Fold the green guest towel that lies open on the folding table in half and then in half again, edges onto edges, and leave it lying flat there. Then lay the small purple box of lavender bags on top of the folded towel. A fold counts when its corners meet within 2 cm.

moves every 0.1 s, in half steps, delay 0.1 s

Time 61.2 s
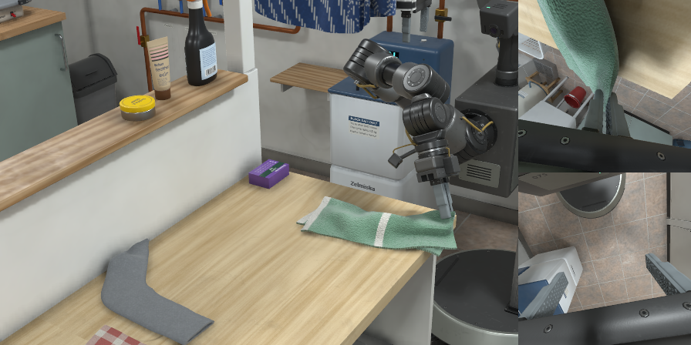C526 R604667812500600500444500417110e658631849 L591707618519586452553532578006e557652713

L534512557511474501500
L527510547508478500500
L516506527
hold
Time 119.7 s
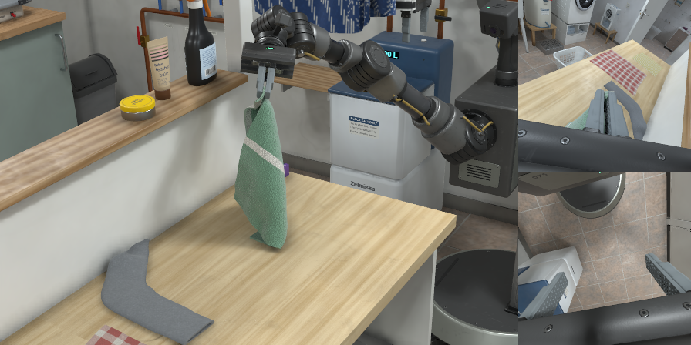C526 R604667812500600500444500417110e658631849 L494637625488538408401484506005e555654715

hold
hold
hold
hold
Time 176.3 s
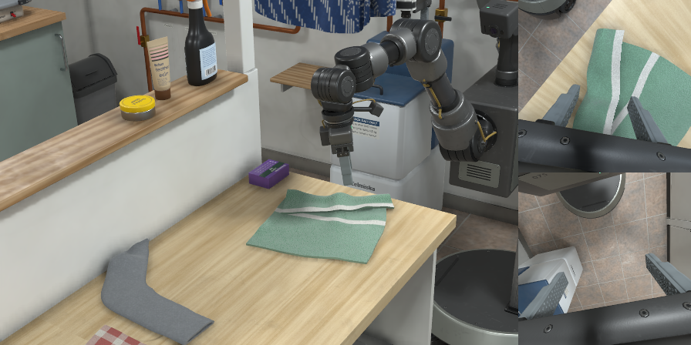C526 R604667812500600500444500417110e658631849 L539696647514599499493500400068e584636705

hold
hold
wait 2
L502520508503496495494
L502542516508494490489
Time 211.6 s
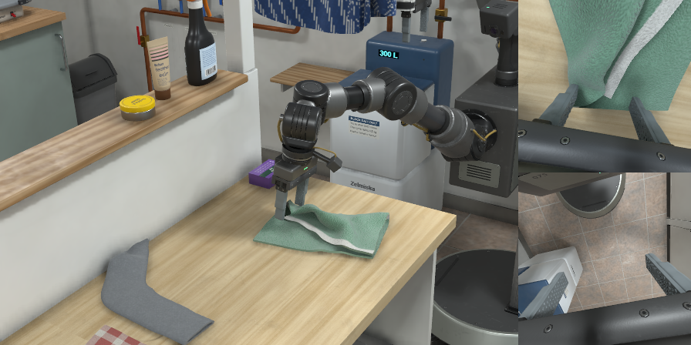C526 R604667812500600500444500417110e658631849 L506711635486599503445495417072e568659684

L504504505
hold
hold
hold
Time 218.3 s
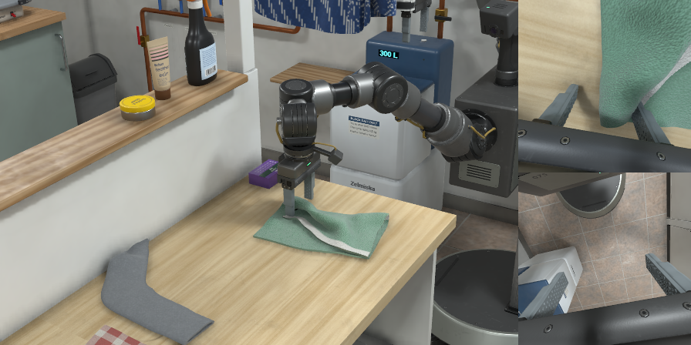C526 R604667812500600500444500417110e658631849 L512713647499600507445505417073e562659691

L502504506501500498500
L501504502
hold
hold
L495488495502500499500
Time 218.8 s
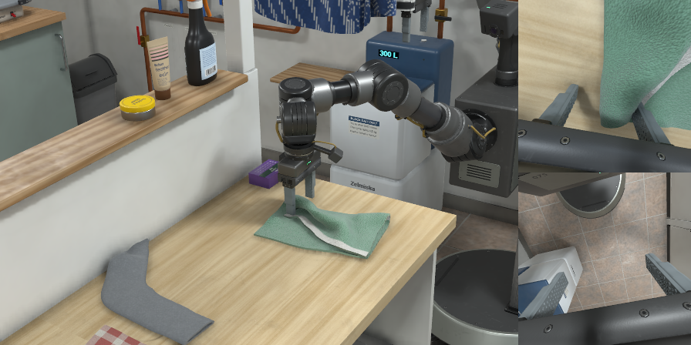C526 R604667812500600500444500417110e658631849 L512713648500600506444505417073e562659692

L491470488501500502494
L487458483497502505500
L488456478496506507486
L482462472494508510500
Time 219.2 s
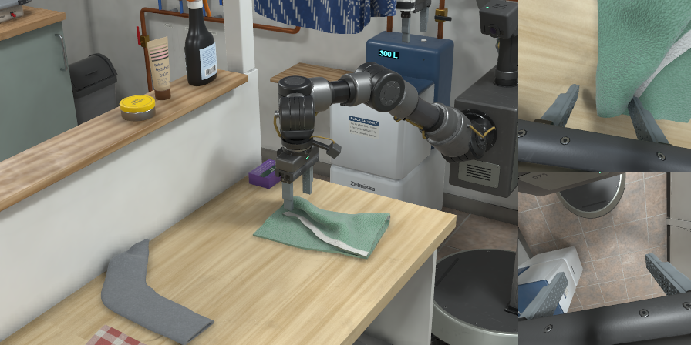C526 R603667812500600500444500417110e658631849 L510708646499600506444504417066e560660693

L476474465494510510494
L474488466496512507500
L477498469497510505500
L487510483497506505500
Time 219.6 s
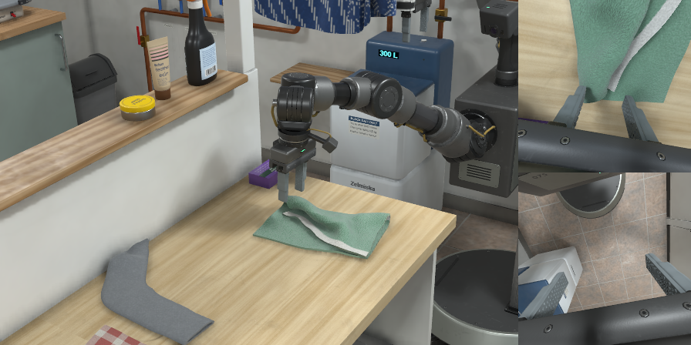C526 R604667812500600500444500417110e658631849 L506702638493600502437498422052e558667688

L499522496497502505506
L506524509499500502500
L510524514500500500513
L512524515
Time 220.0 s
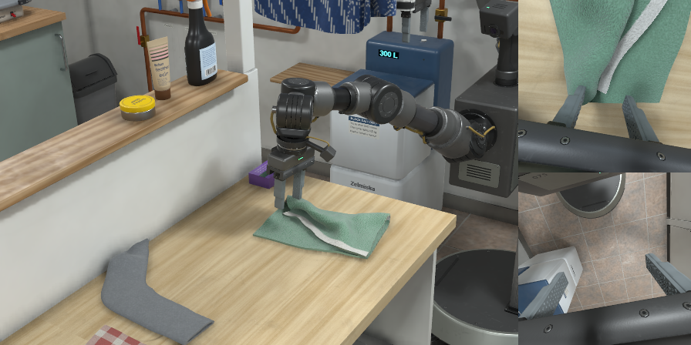C526 R604667812500600500444500417110e658631849 L505707638491600501436495423065e559664689

L515522517499500498511
L515518519501500498500
L513516517
L507512511
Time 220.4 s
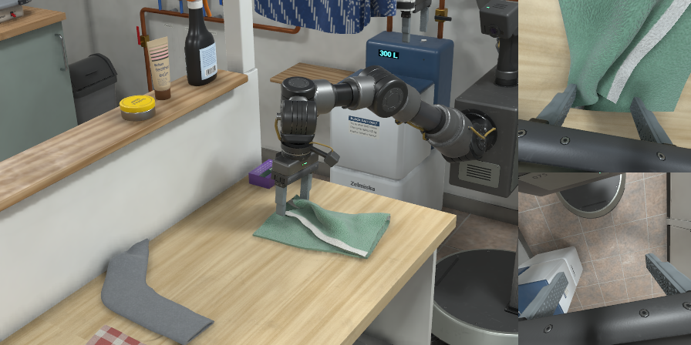C526 R604667812500600500444500417110e658631849 L508711641492600502436496423076e563660689

hold
hold
hold
L504496501493500506494
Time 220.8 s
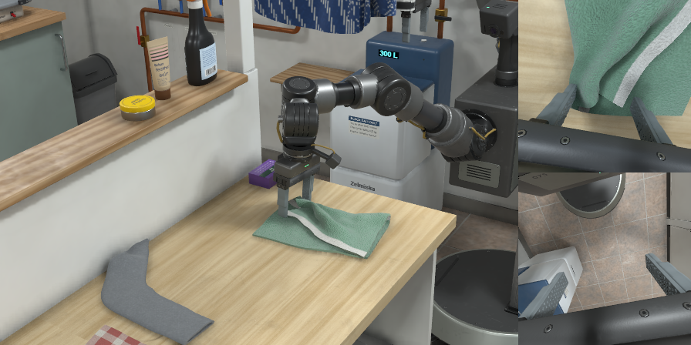C526 R604667812500600500444500417110e658631849 L508712642492600502436497423076e564660689

L505492503488500509480
L506488507488500509500e532488479
L509492510493500504487e508508483
L506500509e497512488
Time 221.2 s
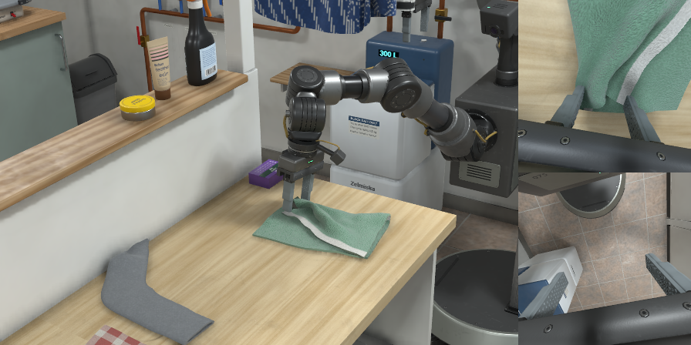C526 R604666812500600500444500417110e658631849 L510711643486599495437488424050e569657686

Le495506497
L502500501
hold
hold
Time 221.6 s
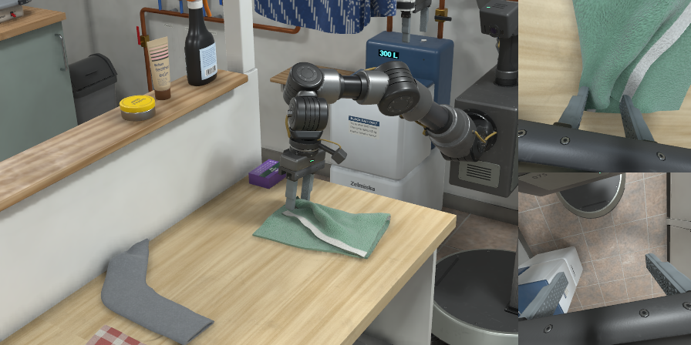C526 R604667812500600500444500417110e658631849 L510711644487599495437488424045e569658684

hold
L504506499506500490495
L506508500512500482500
L501508502513500478500
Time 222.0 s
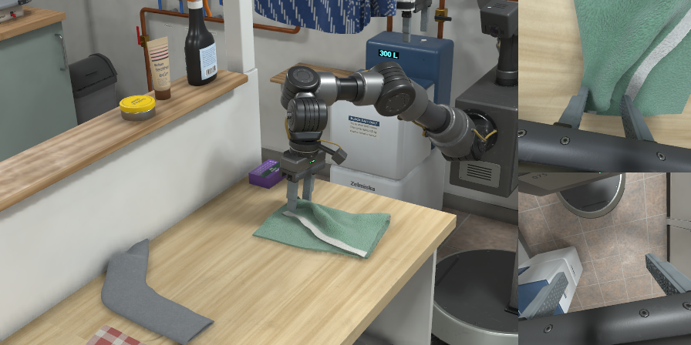C526 R604666811500600500444500417110e658631849 L511712644491600498436493423043e566659686

L501506502511500478494
L502504499510500485500
L499502496510500491494
L496502495507500496500
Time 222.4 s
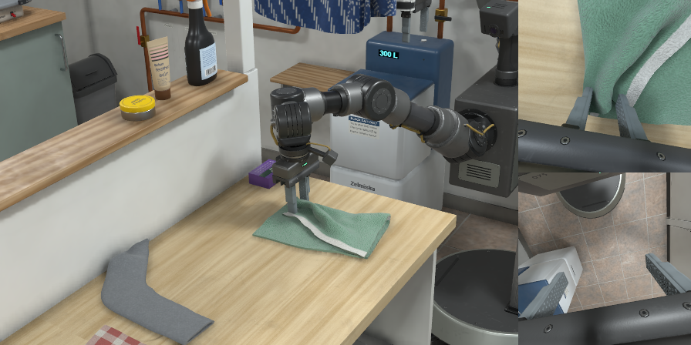C526 R604667812500600500444500417110e658631849 L511713644505600505436507423029e555666693

L496502495503500497500
hold
L499500498502500499500
hold
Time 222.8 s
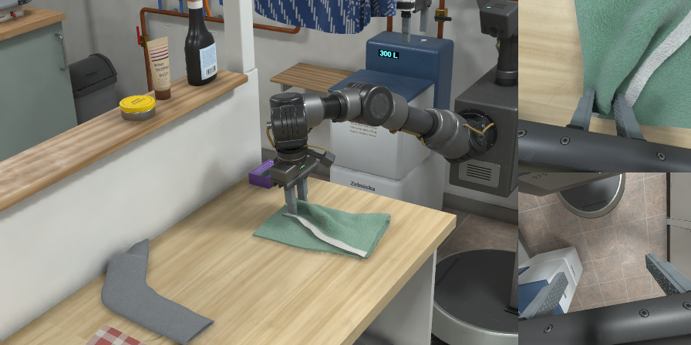C526 R604667812500600500444500417110e658631849 L510713643507599508436511424028e554670691

hold
hold
L498504501493500506500
L498506501486500510500
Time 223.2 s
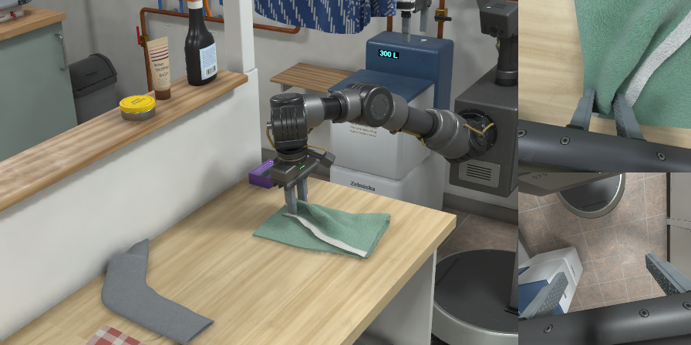C526 R604667812500600500444500417110e658631849 L510713643506599508436510424028e554670691

L498504501485500512500
L501504502486500510500
L502504501491500506500
L502504501
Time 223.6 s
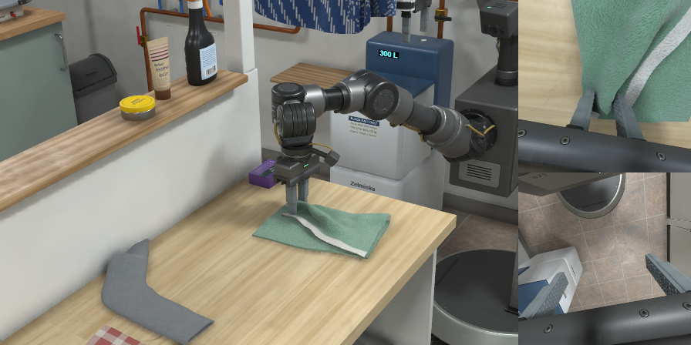C526 R604667812500600500444500417110e658631849 L510713643498600498436497423028e557665692

L500504500498500501500
hold
L500504500
hold
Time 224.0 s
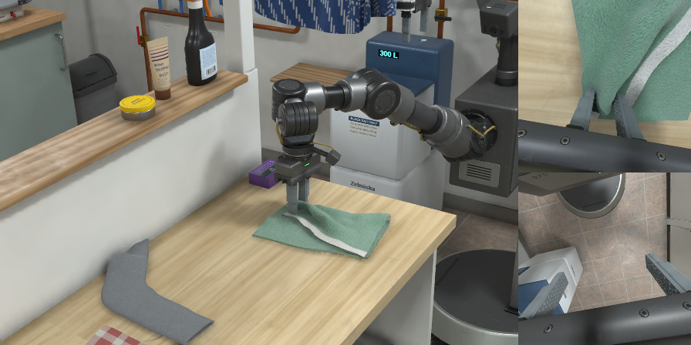C526 R604667812500600500444500417110e658631849 L510714643498600496436496423028e558664692

hold
L500506500
L500508500501500502504e510496491
L498508499e509496494
L497506497502500499511e499502498
L494508493
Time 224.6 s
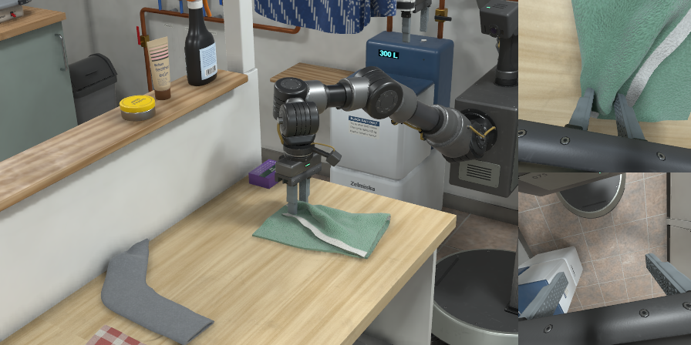C526 R604667812500600500444500417110e658631849 L510714643496600496436495423032e559663691

L494508491501498498508
L494506491
L494506491502500499509
L491508490
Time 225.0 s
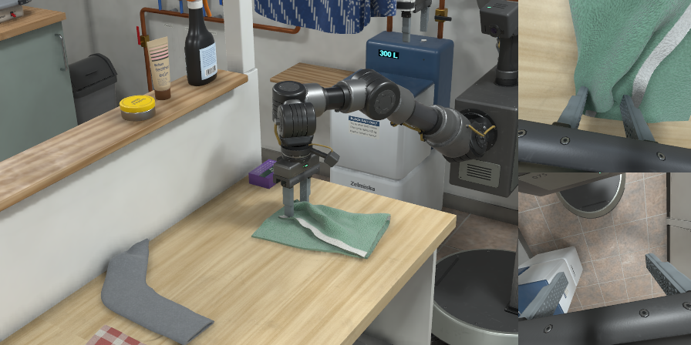C526 R604667812500600500444500417110e658631849 L510714642498600497437497423047e557664692

L491508490502500499508
L491506490
L493506489
hold
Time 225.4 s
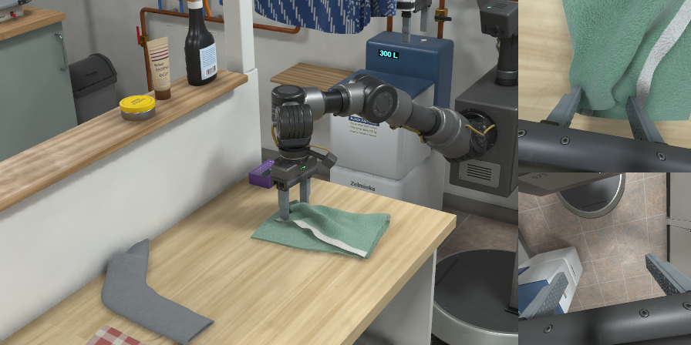C526 R604667812500600500444500417110e658631849 L508714641498600498436498423063e556667691

hold
hold
L496508495499500498504
L494508493499500498512
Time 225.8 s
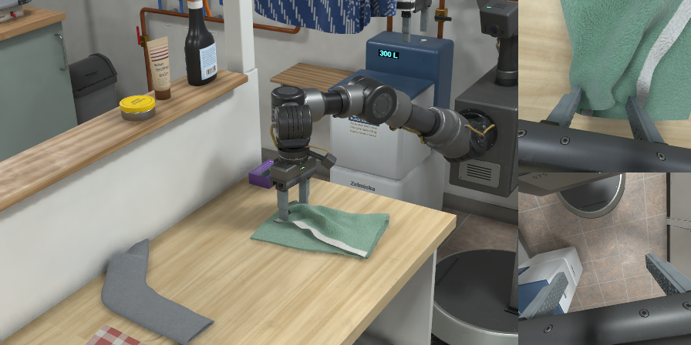C526 R604666812500600500444500417110e658631849 L508714640498600498436498423063e555668691

L494508491
L494508491500500500512
L493506489
L491508490500500500509
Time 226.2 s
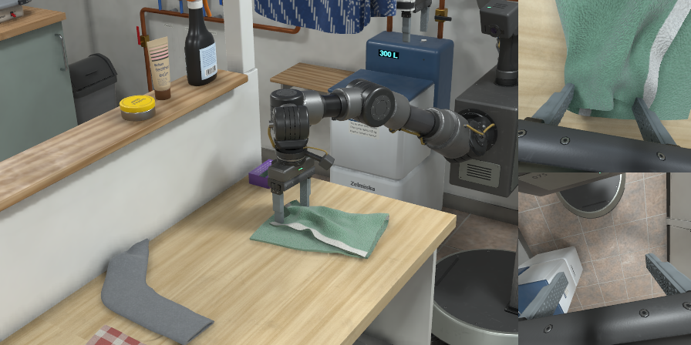C526 R604667812500600500444500417110e658631849 L507714639499600498436498423083e555669691

L491508488
L491506490502500499510
L491508488
L493508489500500500507
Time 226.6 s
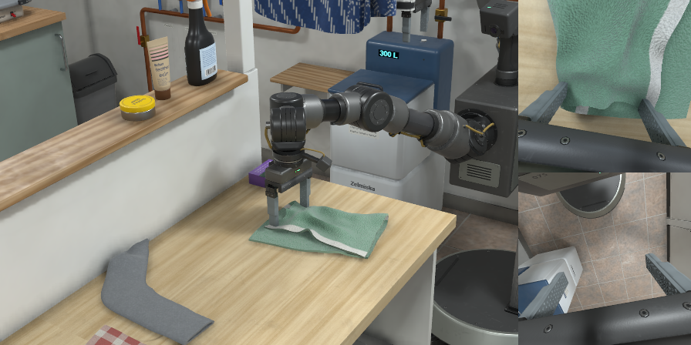C526 R604667812500600500444500417110e658631849 L505714637499600499436498423100e553672689

L493506489
L494506491500500500504
L494508491
hold
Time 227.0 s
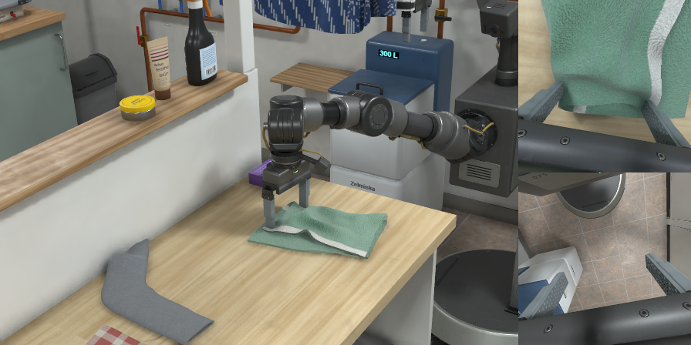C526 R604667812500600500444500417110e658631849 L504714636499600499436498423110e553675688

hold
hold
L495506495499498498500
L490506494499494498500
L486508495500490500500
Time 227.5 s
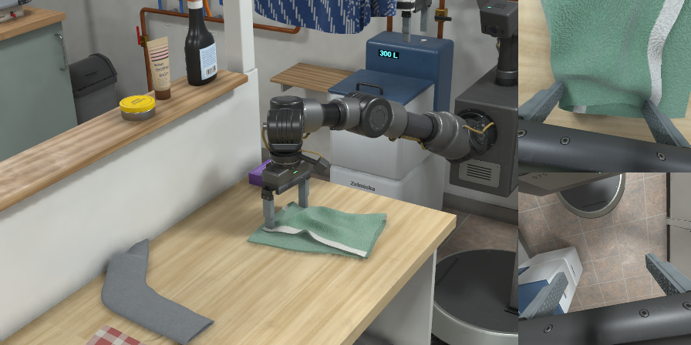C526 R604666812500600500444500417110e658631849 L504714635499600498437499422110e552677687

L486506495500488500500
L486508494500488500500e497516490
L484508494500488500500e499514490
L486506495500490500500e499512490
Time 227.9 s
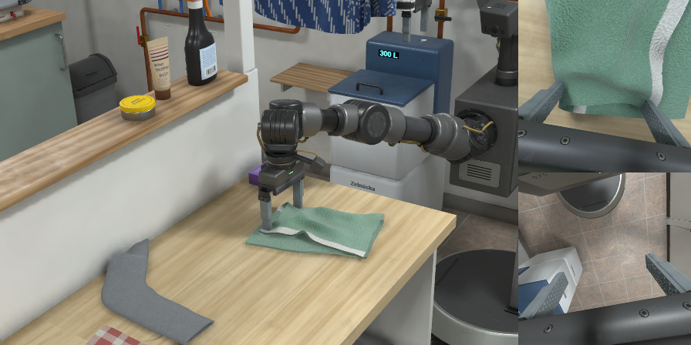C526 R604666812500600500444500417110e658631849 L501714635500600498443498418110e551679686

L488508495502492499500e502512491
L490508494500494500500e502506493
L493506496500494500500e503502495
hold
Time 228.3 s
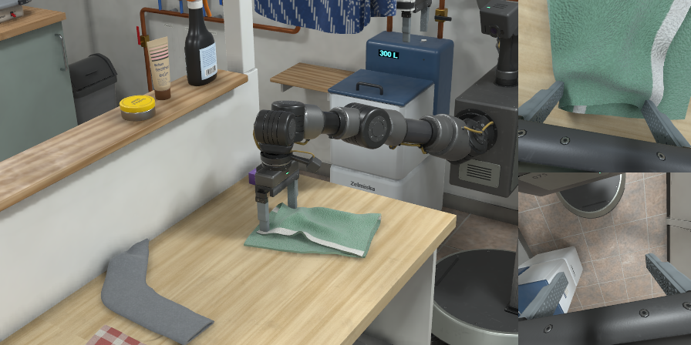C526 R604666812500600500444500417110e658631849 L499714634500600498448498415110e552681684

hold
hold
L501508502500502500500
L502508506501504502500e504474514
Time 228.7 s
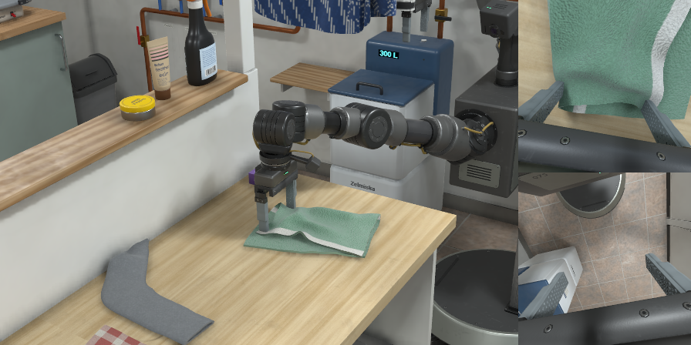C526 R604666812500600500444500417110e658631849 L499714634500600499449499414110e552681684

L504506514502510501500e509462518
L507506519502512499500e512458520
L510508522499516498500e511458524
L513506525499518498500
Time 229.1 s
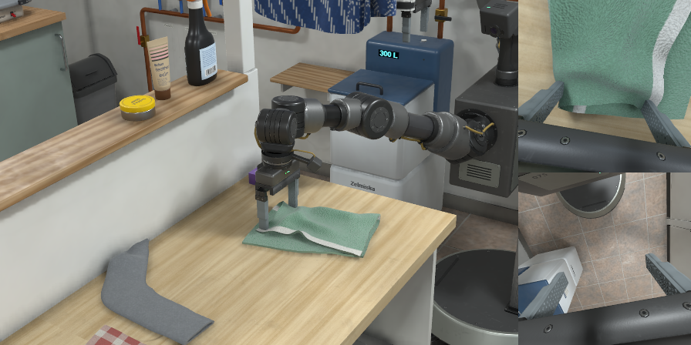C526 R604667812500600500444500417110e658631849 L500714636498600499444498417110e553674687

L513506525499518498500
L513508524500516500500
L512506520502514499500
L510506514501512498500
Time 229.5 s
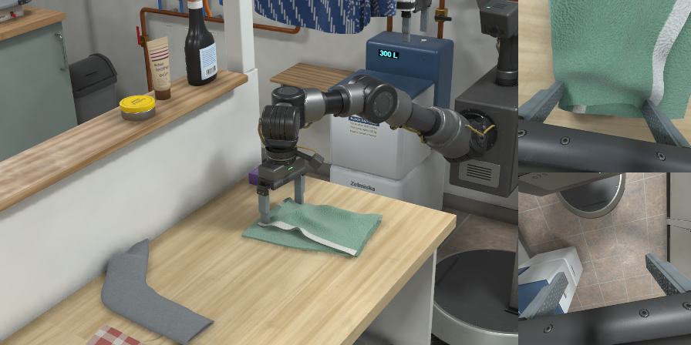C526 R604667812500600500444500417110e658631849 L502714642498600499433498426110e558664692

L506508509
L504506505501504498500
L501504504505502496500
L501502502510500491500
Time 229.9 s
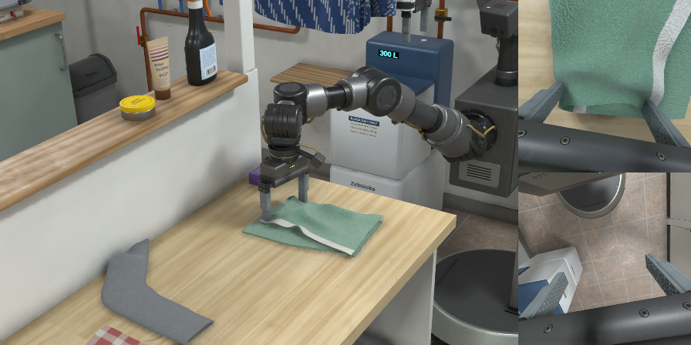C526 R604667812500600500444500417110e658631849 L503714643499600499430499429110e558662692

L500500500509500489500
L502502499506500492494
L500504500
L497506497502500499491
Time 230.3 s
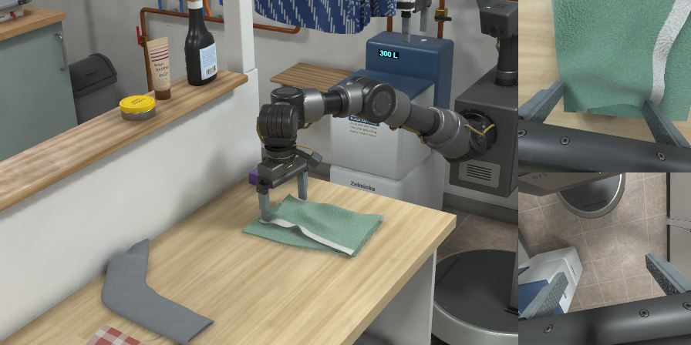C526 R604667812500600500444500417110e658631849 L503713643504600503430505429105e555667692

L496506495
L496506495502500499492
L494506493
L494506493501500498492
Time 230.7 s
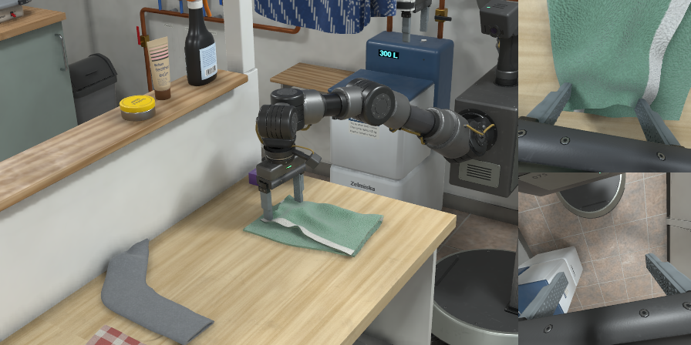C526 R604667812500600500444500417110e658631849 L502713643503600503430504429088e555669691

L494506491
L494506493501500498492
L494506491
L494506493503500497493
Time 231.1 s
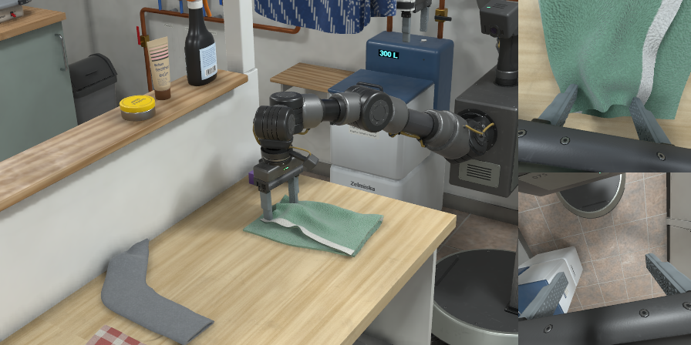C526 R604667812500600500444500417110e658631849 L500713641503600504430505429071e553674689

L496506493
L496506493e498518486
L498506494501500498500e501512489
hold
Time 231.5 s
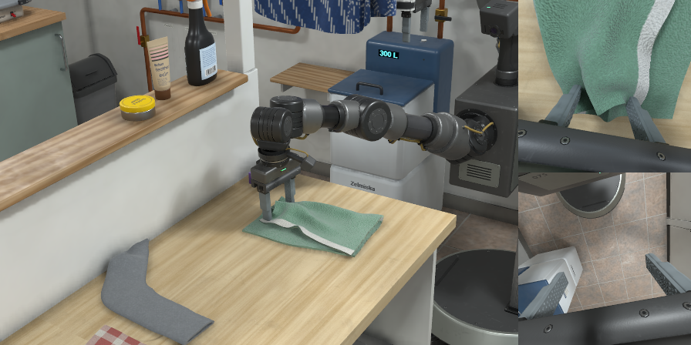C526 R604667812500600500444500417110e658631849 L499713640504600505430506429064e552677686

hold
hold
L498508499497500503500
L499510498491500506500
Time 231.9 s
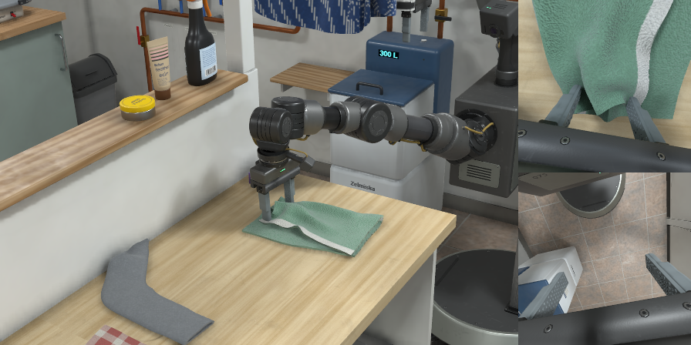C526 R604666812500600500444500417110e658631849 L499713640504600505430506429064e552678686

L502510499491500506500
L502508499491500506497
hold
L502508499498500499505
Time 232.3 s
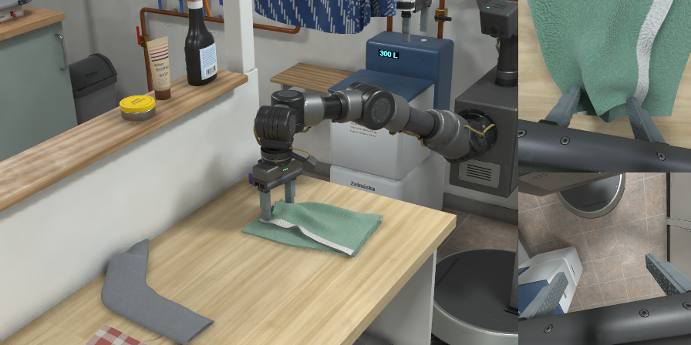C526 R604667812500600500444500417110e658631849 L499713640498600498430497429064e555669690

L499510496499500498500
L496510493499500498517
L494508491
L494510491500500500509
